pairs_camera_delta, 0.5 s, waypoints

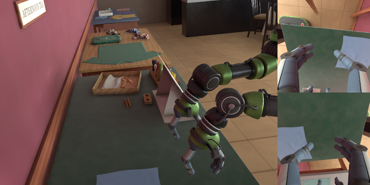R 180 158 979, 9 90 42, 99 -12 5, 55, tips 0 -37 146, 12 35 147, -12 35 147. L 200 237 810, 9 90 43, -99 13 -7, 54, tips 0 36 145, 12 -35 147, -12 -35 147. Base. Camera 743, -7 -90 -42

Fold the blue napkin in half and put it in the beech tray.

R: position x=-99 y=-30 z=-19 rotation rx=+0.4 ry=+0.6 rz=+0.7 grip=+1 thumb thumb_x=+0 thumb_y=+0 thumb_z=+0 index index_x=+0 index_y=+0 index_z=+0 middle middle_x=+0 middle_y=+0 middle_z=+0 | L: position x=-99 y=-29 z=-21 rotation rx=-0.2 ry=-0.9 rz=+0.0 grip=+1 thumb thumb_x=+0 thumb_y=+0 thumb_z=+0 index index_x=+0 index_y=+0 index_z=+0 middle middle_x=+0 middle_y=+0 middle_z=+0 | base forward=+0 left=+0 turn_left=+0.0
